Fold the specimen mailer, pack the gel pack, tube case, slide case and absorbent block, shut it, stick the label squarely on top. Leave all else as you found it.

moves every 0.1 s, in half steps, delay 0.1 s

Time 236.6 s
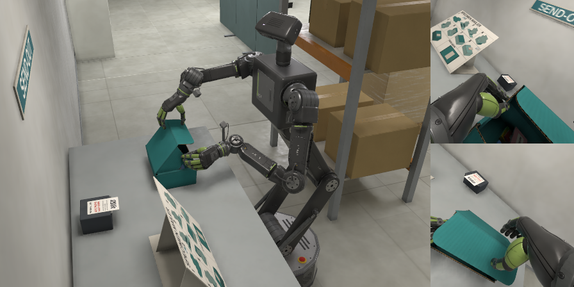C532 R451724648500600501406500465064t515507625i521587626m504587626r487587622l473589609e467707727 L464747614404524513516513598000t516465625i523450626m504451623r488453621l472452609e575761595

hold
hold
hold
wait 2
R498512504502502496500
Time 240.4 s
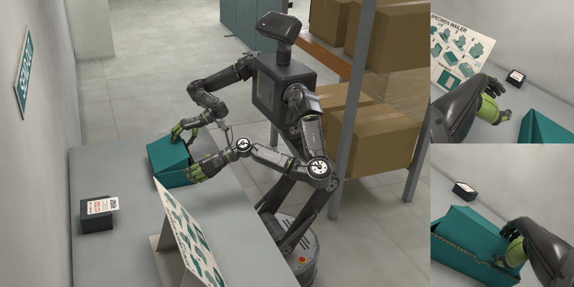C532 R459750651459590487414457472048t515516624i521579626m504580625r487576622l473577609e474727736 L471741586422554531544512589042t515481624i521425626m504425625r488425622l473423609e588727561

R520538504506500482500t500482500i500519499m501518499r500518500l499518497
R511542507504500486500i500519498m501518499r500515500
R505542506504500489500i500509499m501514499l500506498e505510506
R501526504i500499500l500502499
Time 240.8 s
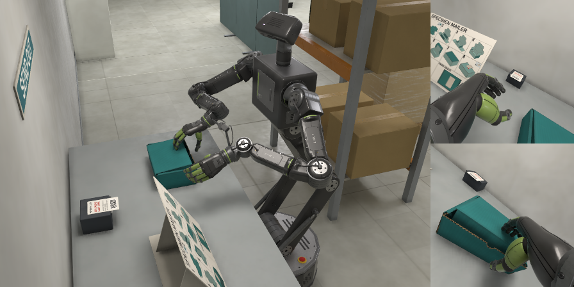C532 R464758651473596491409471470084t514499624i521599625m504599625r487595622l472596607e476731735 L472741586422554531544512589042t515481624i521425626m504425625r488425622l473423609e589727561

Rm500502500
Ri500495501m500499500
Ri500495501m500497500
Ri500494501m500495501
Rm499494501
Ri500494501m499493501
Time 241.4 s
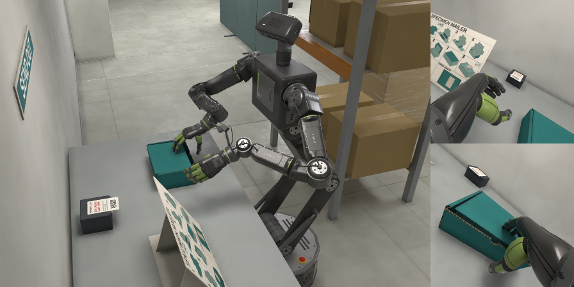C532 R464761651475596492408473470089t515497624i521599625m505604624r487597622l473596607e476731736 L471741586422554531544512589042t515481624i521425626m504425625r488425622l473423609e588727561

Ri500495501m499492501 L502496506
R503502503i500495501m500492501
Ri500496501m500492501
Ri500496501m500492501
Rm500491501
R503482503i500497501m500491501 L500494497492500499500i500501500
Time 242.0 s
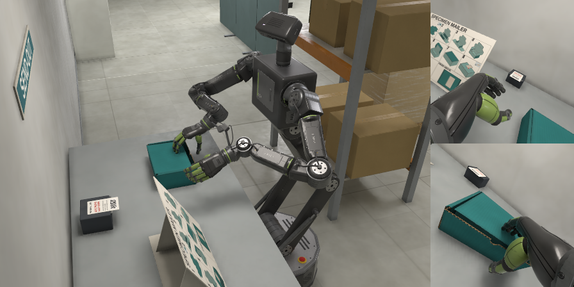C532 R464761651474596492409473470087t515497624i521596625m504601625r487597622l473596606e476731736 L472741586422554531544512589042t515481624i521425626m504425625r488425622l473423609e588728561

R503446503m500491501 L498490486477498498500
R500420503i500501500m500498500 L497486479467496499500t500499500m500501500
R501418502i500503499m500503499e481462484 L497486479465496499500
R501440502m500505499 L497486479465496499500i500501500r500501500l500501500
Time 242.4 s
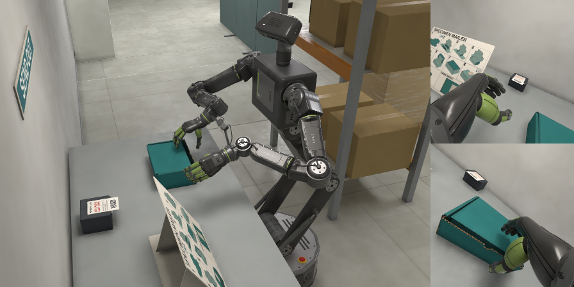C532 R464752651475596492408474470081t515497624i521593626m504592626r487597622l473596606e474728734 L471739583422559522543524587041t515481624i521425626m504425625r488425622l473423609e587727561

R500470503m500504500 L497484479465496499500
Ri500501500 L497486479465496499500t500499500m500501500
L497486479465496499500
R501498502500500500500 L497486479465496499500t500497499i500502499r500501500l500501500e490494498
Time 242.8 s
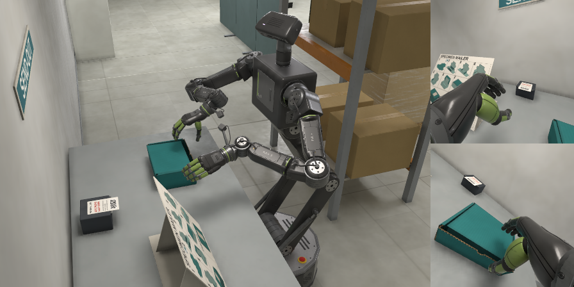C532 R465744651475597492408474470085t515497624i521596625m504597625r487597622l473596606e472724732 L470737577423563503541546579039t515481624i521426626m504426625r488426622l473424609e586727561

R501498502 L497486479465494499500t500499500i500501500e490494498
L496486477465494499500t500497500i500502500l500501500
L496488480465496499500t501494500i500504500m500501500
L496488480465496499500t500498500i500501500r500501500l500501500
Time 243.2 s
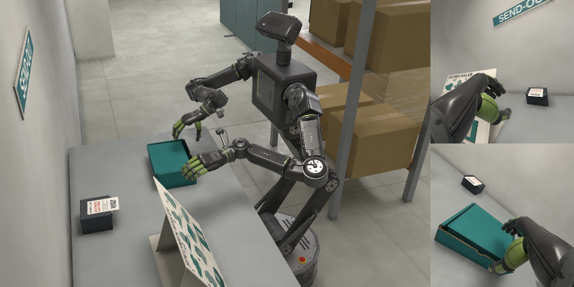C532 R465744651475597492408474470085t515497624i521597625m504597625r487597622l473596606e472723732 L470734571424563483539565565036t515479624i521428625m504427625r488427622l473424609e584726560

L497488479465496499500t500502500i500499500
L497488479465496499500t500503500i500498500m500501500l500501500
L496488477465496499500t500502500
L496488477465496499500t500497500i500502500r500501500l500501500
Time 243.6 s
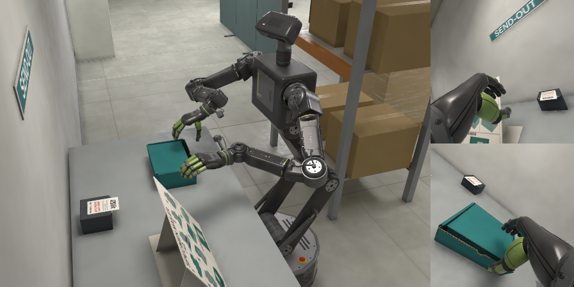C532 R464744651475597492408474470085t515497624i521597625m504597625r487597622l473596606e472724732 L469732565426557465539579547035t515478624i521428625m504428625r488427622l473425609e584726560

L496488477465496499500t500493499i500505499m500501500
L497490484473498499500t500498500i500501500
L500494494t500502500i500499500
hold
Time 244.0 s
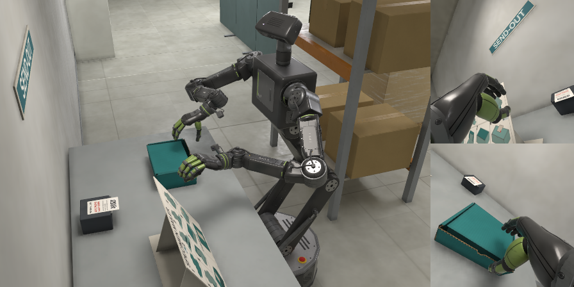C532 R464744651475597492408474470085t515497624i521597625m504597625r487597622l473596606e472724732 L468730559427548450539588527028t515473624i521432625m504429625r488428622l473426609e584726560

hold
hold
hold
B500501499
B501506491
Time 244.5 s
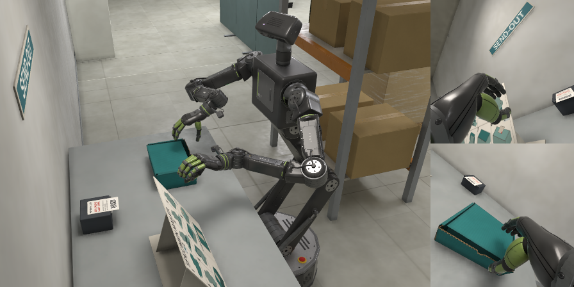C532 R464744651475597492408474470085t515497624i521597625m504597625r487597622l473596606e472724732 L468729559427547450539588527033t515477624i521429625m504429625r488428622l473426609e584726560

B503515475
B506525458
B508534446
B509539438
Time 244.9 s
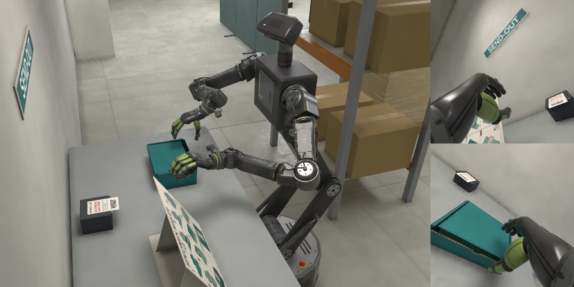C532 R463744654475597494406474478085t515497624i521597625m504597625r487597622l473596606e477724733 L458729562423547457541588523033t515477624i521429625m504429625r488428622l473426609e576726554

B510541435
B509539437
B508534445
R502498509 B506526458
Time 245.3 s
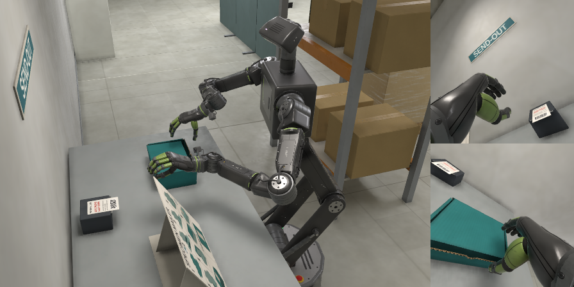C532 R460744656474597500404474496085t515497624i521597625m504597625r487597622l473596606e489724733 L437730567416547472545588515033t515477624i521429625m504429625r488428622l473426609e552726538

B504516474
hold
hold
hold
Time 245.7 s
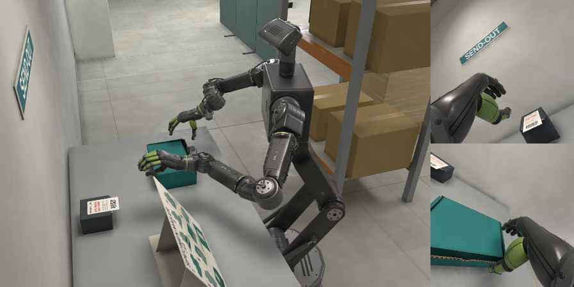C532 R459744659474597501403474503085t515497624i521597625m504597625r487597622l473596606e494724733 L430730571415547478546588512033t515477624i521429625m504429625r488428622l473426609e540726533

hold
L500500494500498500500
hold
hold
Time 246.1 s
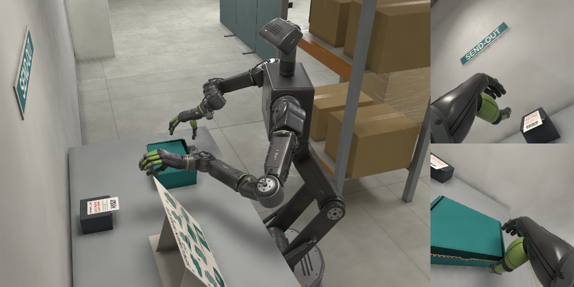C532 R459744659474597501403474503085t515497624i521597625m504597625r487597622l473596606e494724732 L431729571415547477546588512033t515477624i521429625m504429625r488428622l473426609e541726533

hold
hold
hold
L472524492
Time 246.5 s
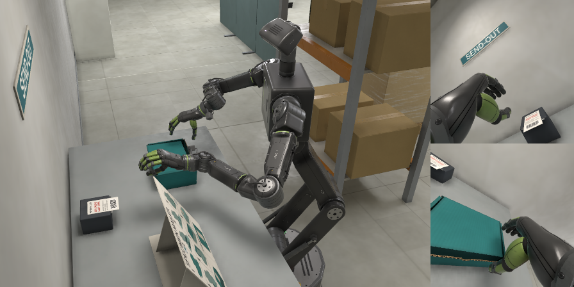C532 R459744659474597501403474503085t515497624i521597625m504597625r487597622l473596606e494724732 L431729571415547477546588512033t515477624i521429625m504429625r488428622l473426609e541726533

L445552482
L439558481
L447548485
L472526492
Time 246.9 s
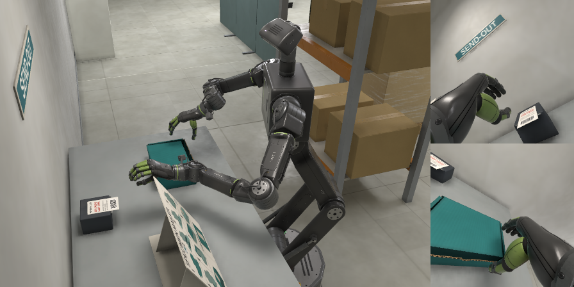C532 R459744659474597501403474503085t515497624i521597625m504597625r487597622l473596606e494724732 L420740567415547477546588512033t515477624i521429625m504429625r488428622l473426609e537731538

L494506500
hold
hold
L496522501
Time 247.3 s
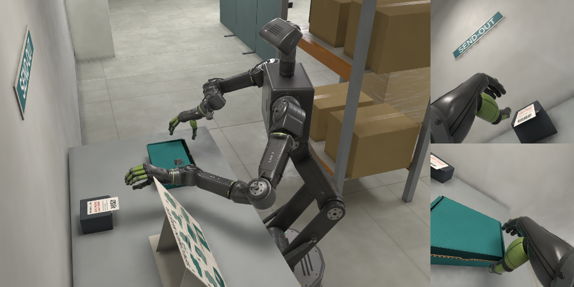C532 R459744659474597501404474503085t515497624i521597625m504597625r487597622l473596606e494724732 L418742566415547477546588512033t515477624i521429625m504429625r488428622l473426609e535733540

L486548499e489518518
L483558499e487520522
L483552499e487520525
L479552497500502500500e484520527
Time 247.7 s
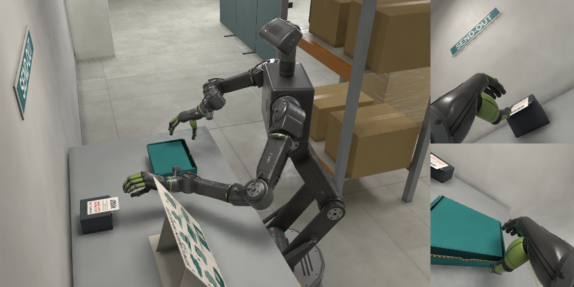C532 R459744659474597501403474503085t515497624i521597625m504597625r487597622l473596606e494724732 L414752565415547477546588512033t515477624i521429625m504429625r488428622l473426609e533736543

L473548497e478520530
L464530494e471514530
L459516493e465506530
L464504492
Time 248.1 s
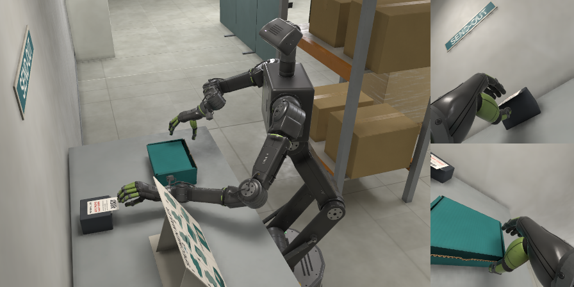C532 R459744659474597501403474503085t515497624i521597625m504597625r487597622l473596606e494724732 L407761564415547478545588512033t515477624i521429625m504429625r488428622l473426609e529740549

L474502494
L487498498
hold
hold
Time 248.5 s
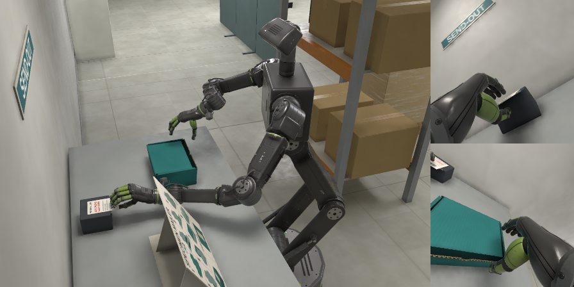C532 R459744659474597501403474503085t515497624i521597625m504597625r487597622l473596606e494724732 L402762563415547478546588512033t515477624i521429625m504429625r488428622l473426609e524740552

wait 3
Lt500496500i500504500m500504500r500506500l500505500
hold
Li500505500m500504500r500506500l500505500
Lt500497500i500505500m500504500r500506500l500505500
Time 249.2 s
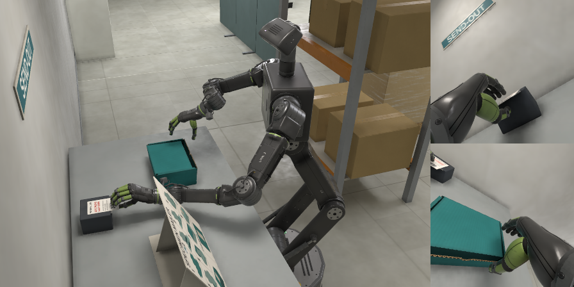C532 R459744659474597501403474503085t515497624i521597625m504597625r487597622l473596606e494724732 L402762563415547478546588512027t515474624i521432625m504432625r488433622l473430609e524740552

Lt500497500m500504500r500506500l500505500
Lt500497500i500505500m500504500r500506500l500505500
Lt500497500i500505500m500504500r500506500l500505500
Lt500496500i500505500m500504500r500506500l500505500
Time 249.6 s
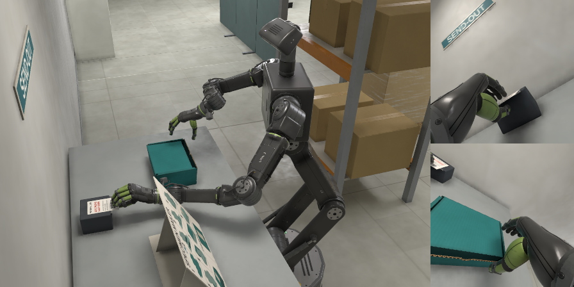C532 R459744659474597501403474503085t515497624i521597625m504597625r487597622l473596606e494724732 L402762563415547478546588512019t515471624i521437625m504436625r488440622l473436609e524740552

Li500505500m500504500r500506499l500505500
Lt500496500i500505500m500504500r500506499l500505500
Lt500496500i500505500m500504500l500505500
Lt499496500i500505500m500505500r499500500l500505500
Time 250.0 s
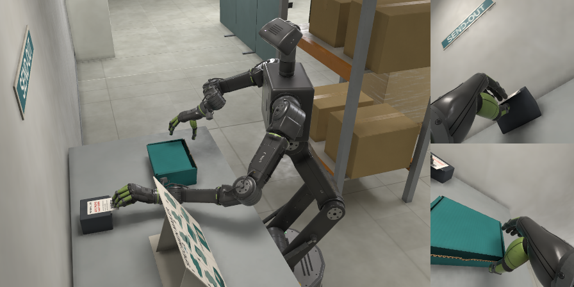C532 R459744659474597501403474503085t515497624i521597625m504597625r487597622l473596606e494724732 L402762563415547478546588512010t516467624i521444626m504441625r488446622l473442609e524740552

Lt499496500i500502500m500505500r500499500
Lt500496500i500500499m500505500
Lt500496500i500500499m499500500l500501500
Lt500499500i500503499m500501499r500501500l500503500
